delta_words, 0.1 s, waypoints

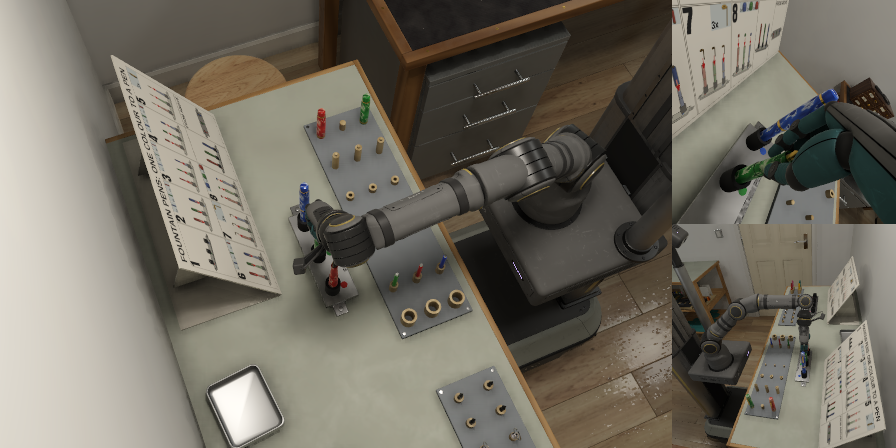R 6 1183 542, 0 100 0, -32 0 95, 4, tips 12 31 105, 19 48 105, 3 48 105. Base. Camera 2148, 3 90 43, 100 -3 0

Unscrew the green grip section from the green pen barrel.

R right 0 ccw 22 close 4t502514495i499493497m501496498 B500501500
